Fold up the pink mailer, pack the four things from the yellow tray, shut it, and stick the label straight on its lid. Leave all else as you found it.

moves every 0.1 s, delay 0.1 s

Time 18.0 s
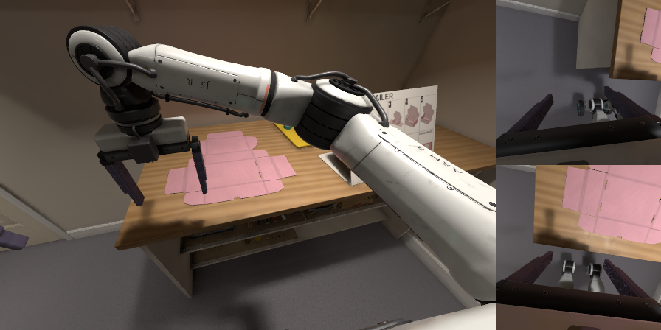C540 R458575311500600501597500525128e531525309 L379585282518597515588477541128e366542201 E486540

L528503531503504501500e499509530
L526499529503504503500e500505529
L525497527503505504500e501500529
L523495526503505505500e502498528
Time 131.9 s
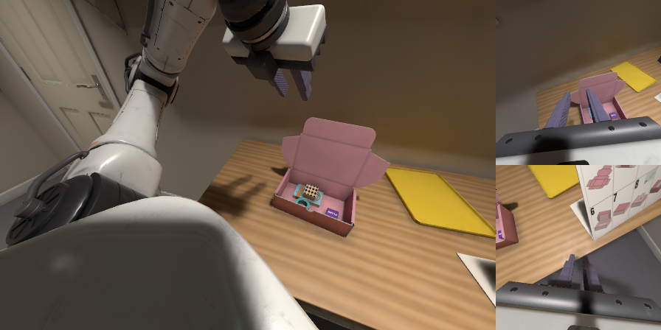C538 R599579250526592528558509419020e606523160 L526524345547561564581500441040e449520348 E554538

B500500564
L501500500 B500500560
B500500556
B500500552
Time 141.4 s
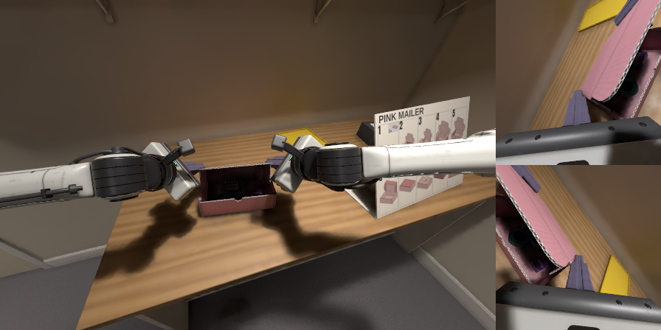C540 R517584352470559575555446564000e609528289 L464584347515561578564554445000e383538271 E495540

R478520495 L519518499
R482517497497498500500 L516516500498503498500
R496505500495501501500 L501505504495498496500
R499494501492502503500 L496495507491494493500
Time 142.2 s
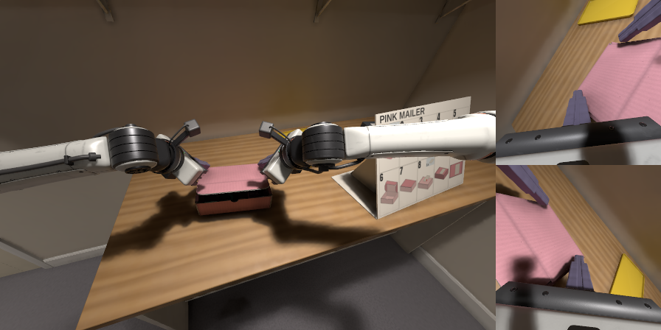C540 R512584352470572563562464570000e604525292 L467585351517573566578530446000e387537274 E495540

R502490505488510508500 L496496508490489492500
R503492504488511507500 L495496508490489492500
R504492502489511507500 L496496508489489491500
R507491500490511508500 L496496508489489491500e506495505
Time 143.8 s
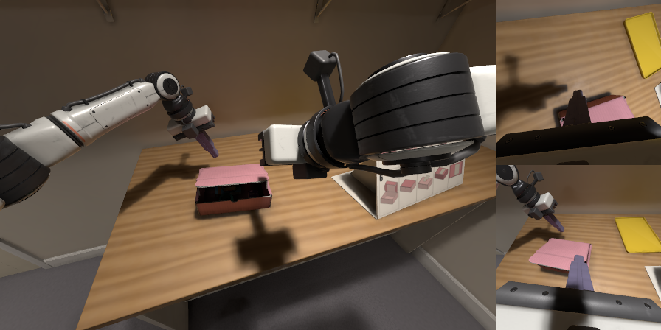C540 R506559323473569568596515523000e598509290 L475592371535592518593464507000e418539293 E495540

R461501496e456490517 L530521498494502498500
R471501497e469494510 L522512494
R485500498 L511504496
R495500500
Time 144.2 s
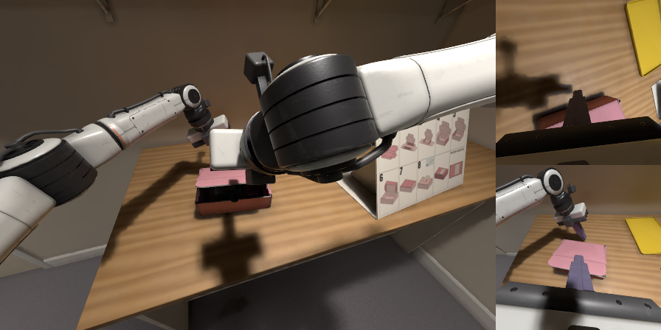C540 R493559321474569567596514523000e583506295 L485598370536592512592463508000e427542295 E495540

L500500500
hold
R500501499
R500509495501499500500 L498500496500499500500
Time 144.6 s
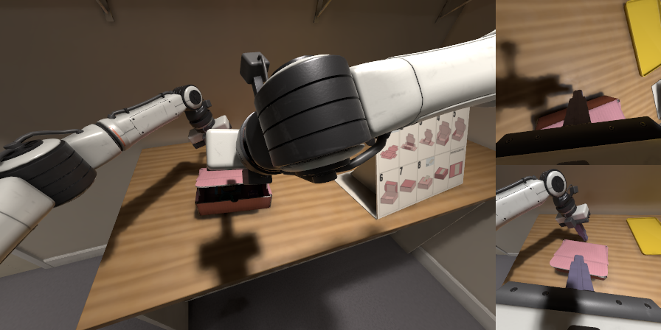C540 R493559321473569567596515523000e583506295 L485598370536592512592463508000e426542295 E495540

R499518492503498501500 L496500492500498500500
R498521490503498501500 L495500491500498500500
R498521490503498500500 L496500491
R498519496502498500500 L497500490499499500500
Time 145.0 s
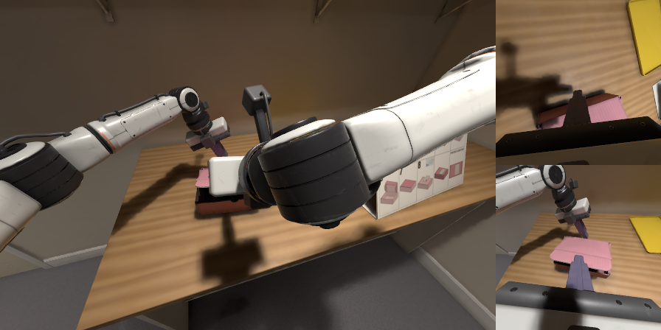C540 R492569317470565570595514527000e581509298 L483598366536592513592463510000e420542293 E495540

R498516502501499500500 L497500491499498500500
R499514504502500500500 L497500495
R499515504503500500500
R500518507501500500500
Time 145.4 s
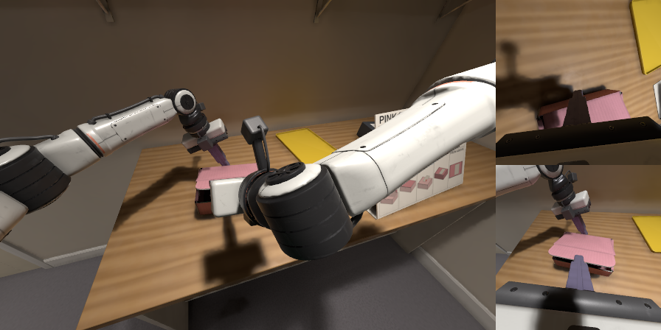C540 R492574318470563571595514528000e579513300 L481598365535592514592463512000e416543292 E495540

R500521511499500500500
R499520519500501500500
R497518527503501501500
R496515531
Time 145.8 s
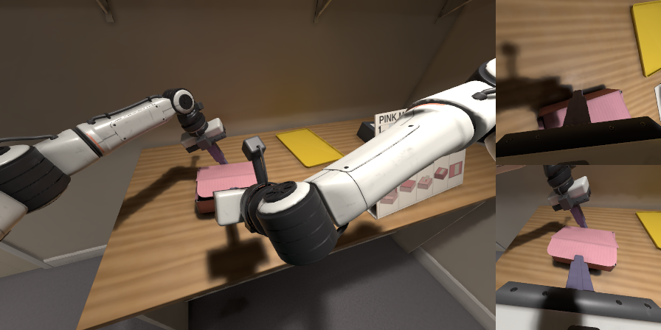C540 R491584324470563571595514528000e579519301 L481598364536592514592463512000e417543292 E495540

R497511521
R500499502
R502489483
R503483472
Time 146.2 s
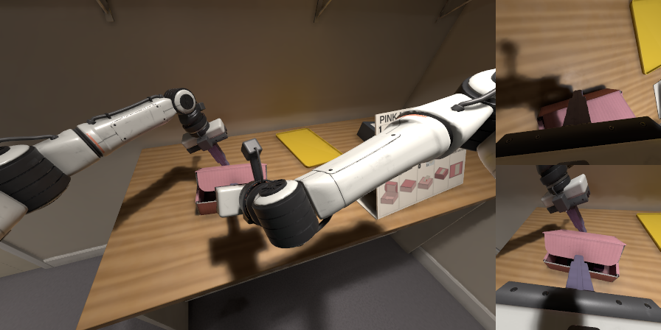C540 R491583323469563572595514528000e579519302 L482598364536592513592463512000e416543292 E495540

R504481471
R502473483
R500467498
R499476511
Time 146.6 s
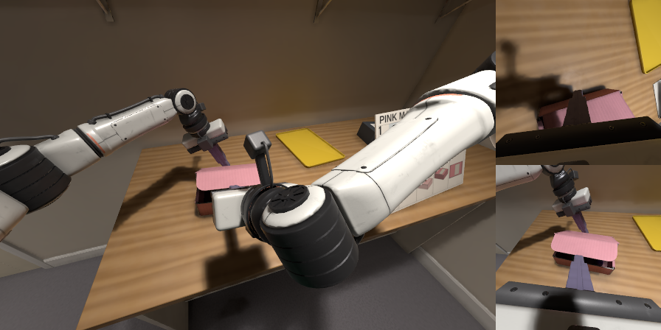C540 R492571316469562572595514529000e579512299 L482598364536592513592463512000e417543292 E495540

R498489519
R497502521
R498512518
R499517511
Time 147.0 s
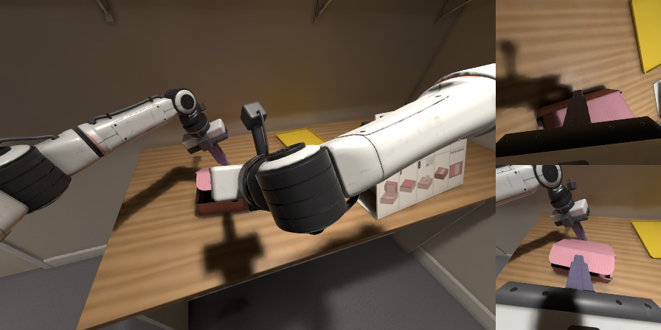C540 R491572325470563572595514528000e581514299 L482598364536592513592463512000e417543292 E495540

R499520505e496508503
R499521504e495508503
R499520506e497512504
R499518508
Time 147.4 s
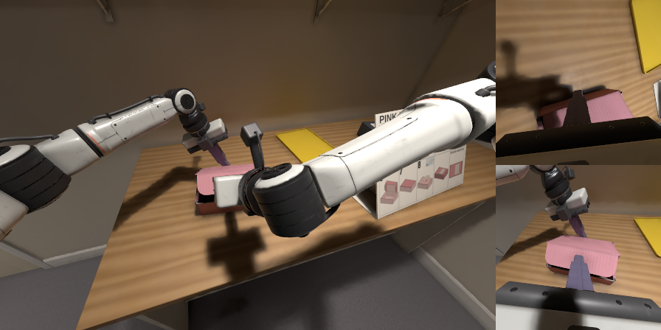C540 R491580327469563572595514529000e580518301 L482598364536592513592463512000e417543292 E495540

R499517508
R500517505
R500518502
R500518500
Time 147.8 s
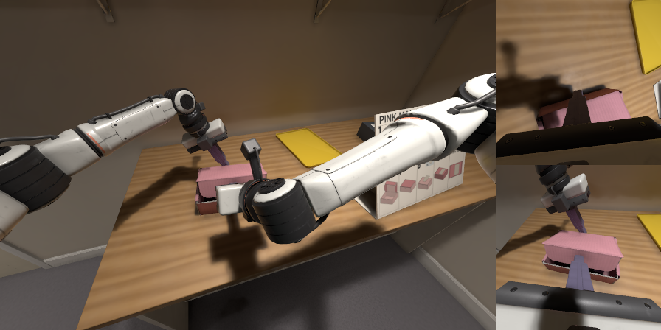C540 R491587327469563572595514529000e579523302 L481598364535592514592463512000e417543292 E495540

R500515499
R500509501
hold
R499501503
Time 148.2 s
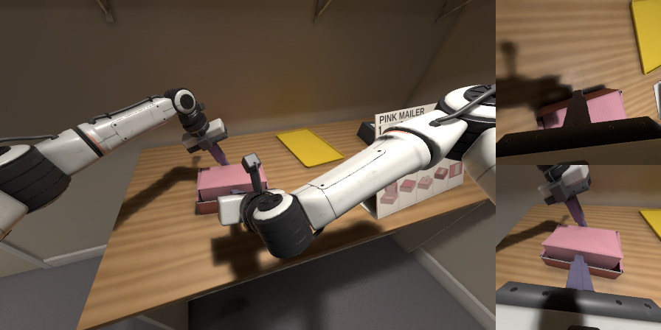C540 R491591326469563572595514529000e578526303 L481598364535592514592463512000e417543292 E495540

hold
R500499501 L503501497499500500530
R501493493499500500500
R502484486497500499500 L502498498
R501475491492500498500 L496484502
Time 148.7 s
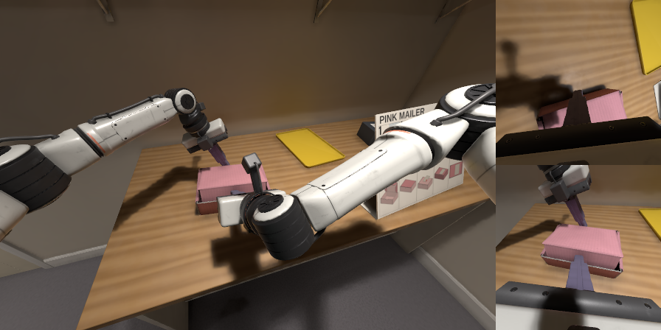C540 R491589324470564571595514528000e579523302 L482598364535593513592463512008e417542292 E495540

R500472502486500498500 L490470505501501500500
R498480514484502498500 L482470501504505503500
R497491523484504498500 L475476495507509507500
R495500526485505499500 L472484491508511509500
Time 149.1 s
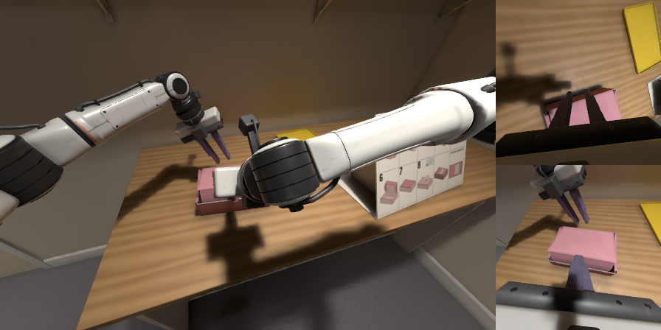C540 R491580327473578557596516523000e582517300 L476587364533593515594466506030e412536291 E495540

R496507523486505499500 L473491488508512510500e475490488
R499516512492504499500 L473493487508512510500e474490486
R501523502 L473493486508512510500
R501523498500500500500 L473493486509512510500
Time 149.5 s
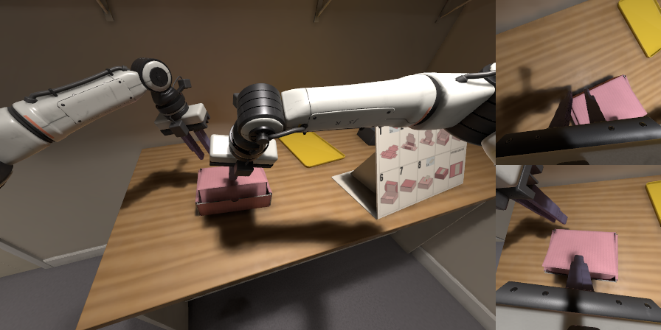C540 R490585334478587545597517514000e579520302 L462581358521595524597483482030e401532285 E495540

R500521498 L473493487509512510500
R500519499 L473493487508512510500
R500516499 L473493487508512510500
R500510499 L474493487508512510500
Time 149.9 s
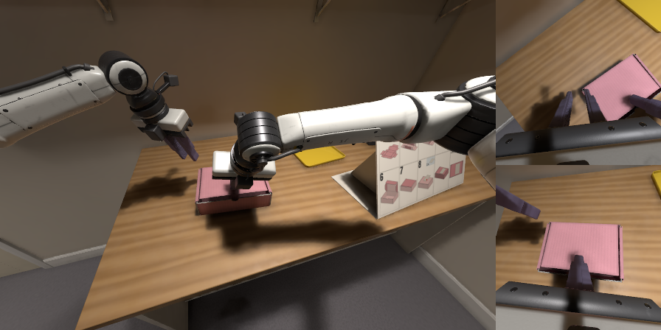C540 R490592334478586545597518514000e579524303 L450578352512593535593502463030e390531277 E495540

R501504499 L474494488508512510500
R504491499 L474494488508512510500
R510477498498500499500 L474493488509512510500
R526473495498501498500e522482490 L475491487509512510500e479497473
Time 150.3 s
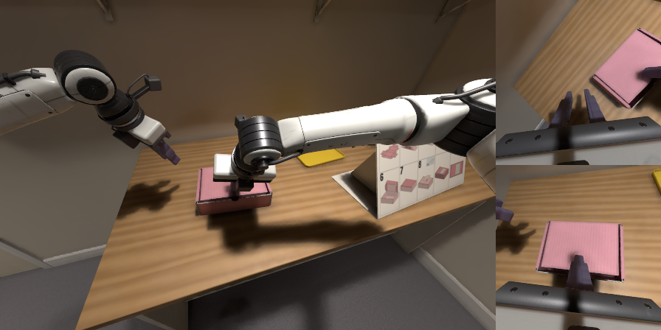C540 R491590333478587545597517514000e581521301 L440575347506589544584519449030e380531266 E495540

R543481491497502497500 L475492487508512510500
R551487489497502496500 L475493487508512510500
R553489489497502496500 L475493487508512510500
R552489489496502496500 L475492487509512510500
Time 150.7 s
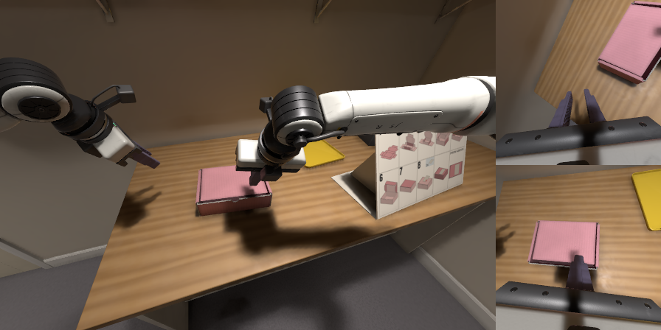C540 R510582329483589542598514511000e598518293 L429572341502583556569539439030e371532252 E495540

R550491489496501496500 L475492487509512510500
R541493491497501497500 L474492487508512509500
R530494494498502497500 L475492487508512509500
R516497497499501498500 L476492488509512510500
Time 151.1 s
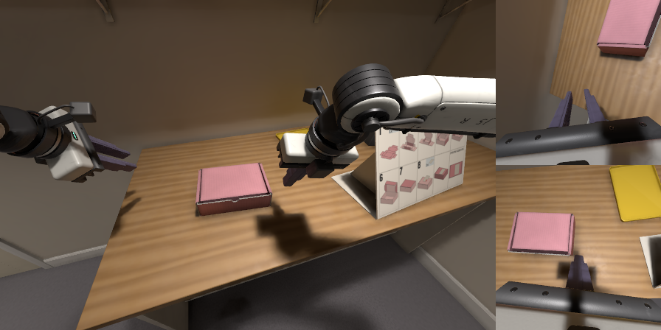C540 R530578325487592538599510509000e612519284 L417568335502575566549557434030e365535235 E495540

R505499499 L476492488509512510500
L476492487509512510500
L475492487509512510500
L476492487509512509500
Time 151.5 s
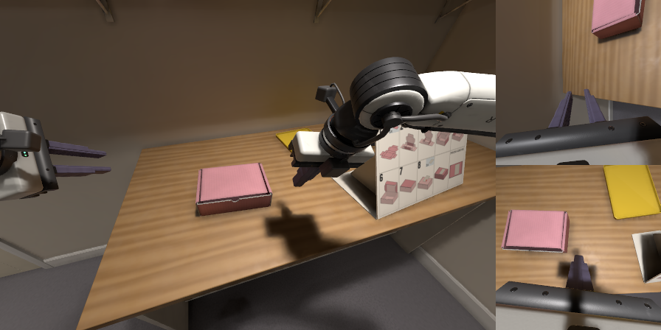C540 R532578324488592537599509508000e613519283 L407565329504565576527572436030e363537214 E495540

L476492487509512509500
L476492486509512510500e509507459
Re499496499 L477492487509512510500e509509463
L480492489508510509500
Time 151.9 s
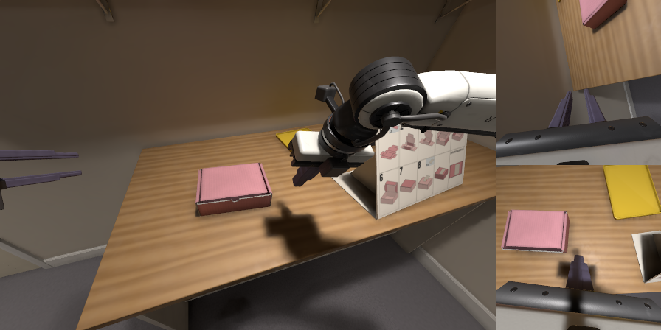C540 R532577324489592537599509508000e613518283 L395560322511554584501584446030e367540195 E495540

L484494491506508507500
L491498495503505504500
L497499499
hold
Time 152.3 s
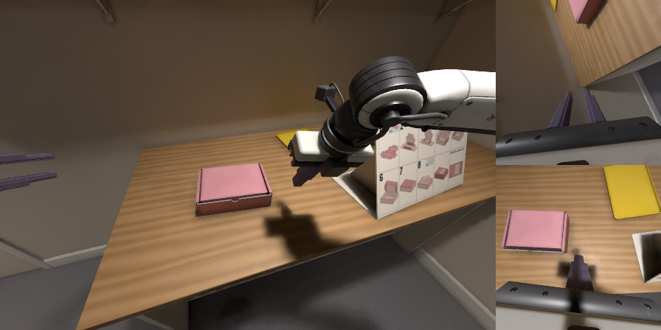C540 R532577324489592537599509508000e613518283 L390559320514549586491587451030e369541189 E495540

hold
B499500498
B498500491
B495500481
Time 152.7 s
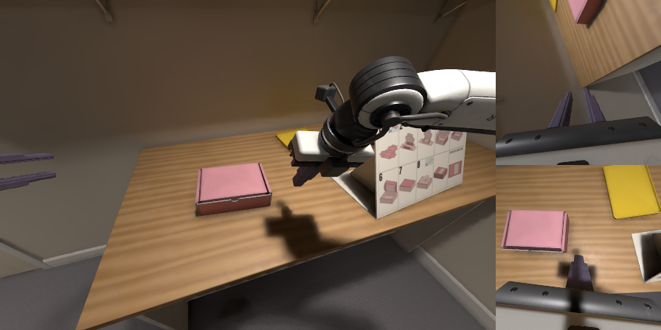C540 R532577324489592537599509508000e613518283 L391559320514550586491587451030e369541190 E495540

B493500471
L501500500 B490500462
R501500500 B488501453
L501500500 B486501445
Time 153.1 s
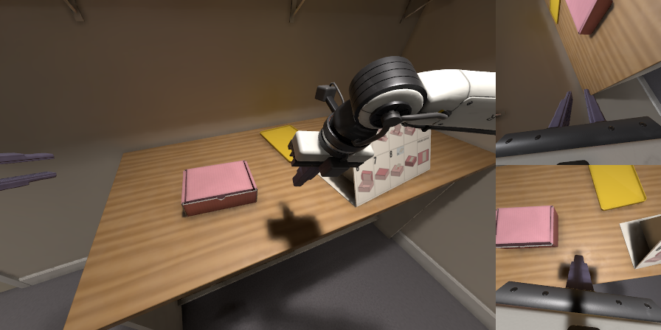C540 R532577324489592537599509508000e613518283 L391559320514550586491587451030e369541190 E495540

B484501439
B483501433
R501500499 B482501429
L500500500 B481501425
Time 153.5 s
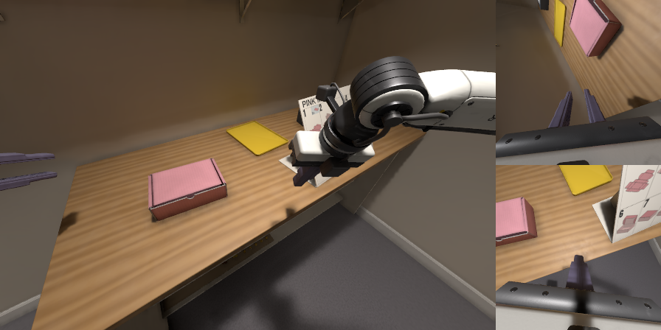C540 R533578324489592537599509508000e611518287 L391559320514550586491587451030e369541187 E495540

B480501423
B480502422
L500500500 B480502422
B481501424
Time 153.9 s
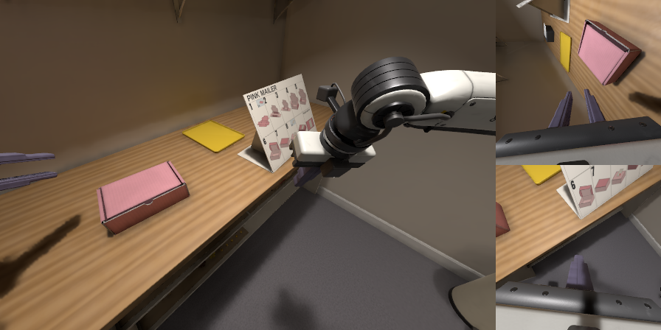C540 R533578324489592538599509508000e613518282 L391559320514550586491587451030e369541190 E495540

B481501427
B482501431
B484501436
B486501443
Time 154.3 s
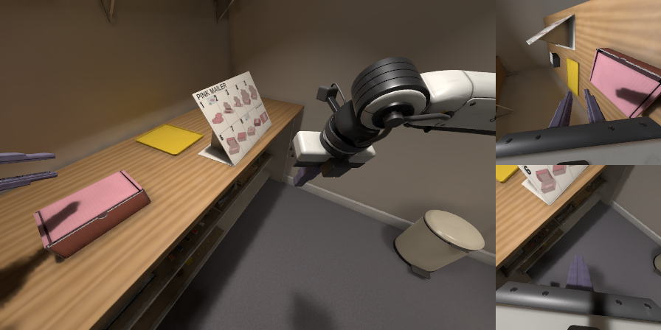C540 R533577324488592538599509508000e613518282 L391559320514550586491587451030e369541190 E495540

B487501451
R499500500 L499500499 B489500459
B492500467
B494500476
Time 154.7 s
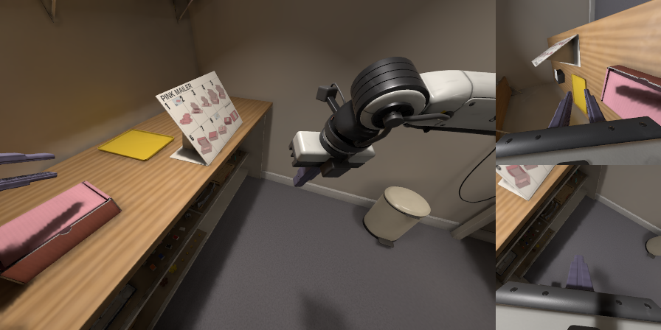C540 R532578324488592538599509508000e612518284 L391559320514550586491587451030e369541189 E495540

R499500501 L499500500 B497500486
B500500495
L499500500 B509500500
B521500501
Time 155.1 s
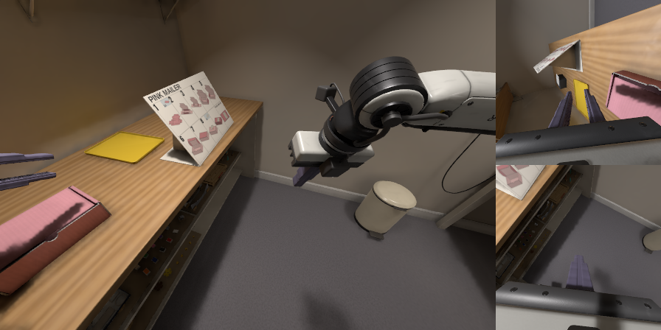C540 R532577325489592538599509508000e613518283 L391559320514549586491587451030e369541190 E495540

B534500500
B545500500
L500501501 B553500500
B559500500
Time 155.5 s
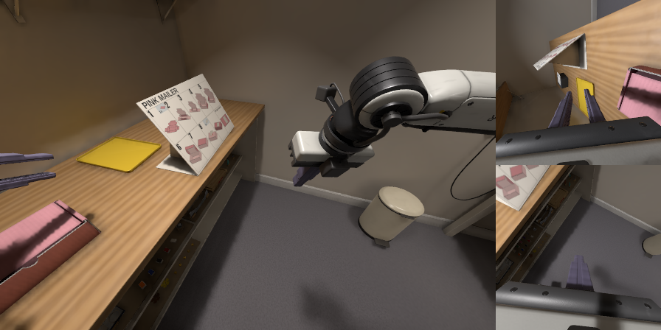C540 R532577324489592538599509508000e613518283 L391559320514550586491587451030e369541190 E495540

B561500500
B560500500
B556500500
B550500500
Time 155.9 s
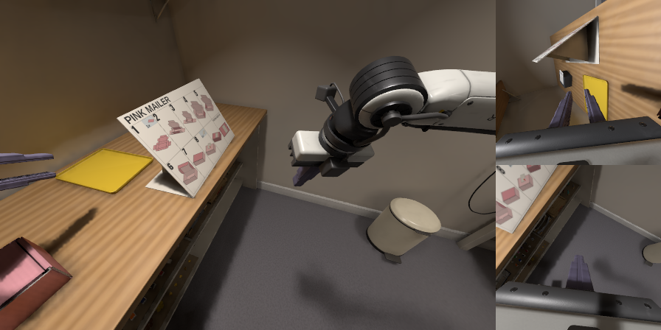C540 R532577324489592537599509508000e613518282 L391559320514550586491587451030e369541189 E495540

B541500501
B531500501
R500499499500500500500 B518500500
hold
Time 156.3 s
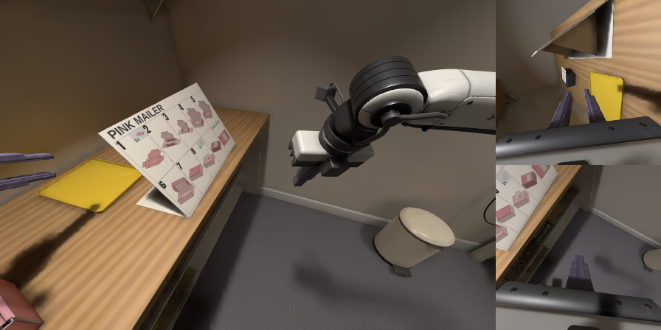C540 R532578324489592537599509508000e613518282 L391559320514550586491587451030e369541189 E495540

hold
hold
hold
hold
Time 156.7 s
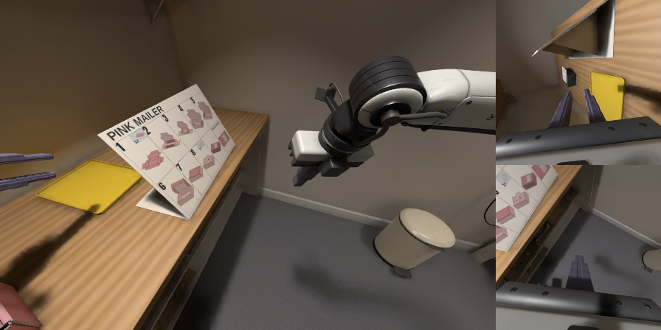C540 R532577324489592537599509508000e613518283 L391559320514550586491587451030e369541189 E495540

hold
L503506515502500500500
L507513531503500499500
L509519541504500499500
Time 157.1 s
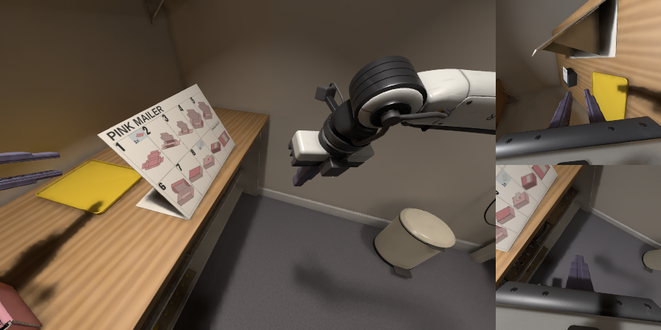C540 R532577324489592537599509508000e613518283 L392563329514547587492588454030e367540195 E495540

L509520545506499499500
L510520546506499499500
L510520546505500499500
L510520547505500499500
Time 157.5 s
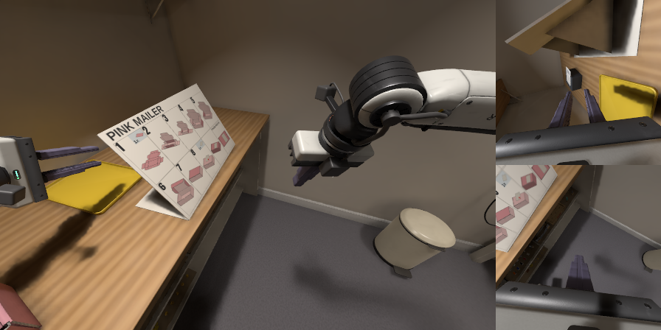C540 R532577324489592537599509508000e613518283 L396571347515540590493592460030e363539215 E495540

L511519547506499500500
L512518547505499500500
L512516547505500499500
L513516547505500499500
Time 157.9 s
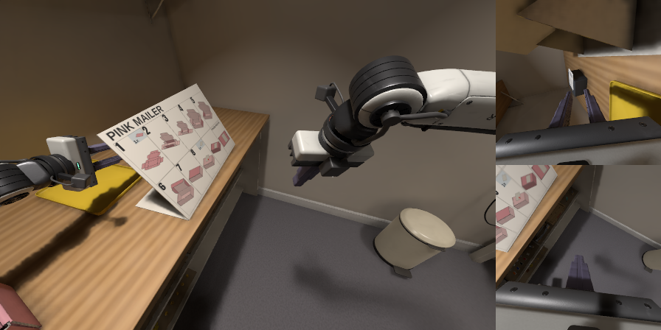C540 R532577324489592537599509508000e613518283 L402579368515533593494594467030e365542236 E495540

L514516548504499499500
L515514548504499499500e520520545
L515513548503499500500e524520543
L516513547503499500500e528521541
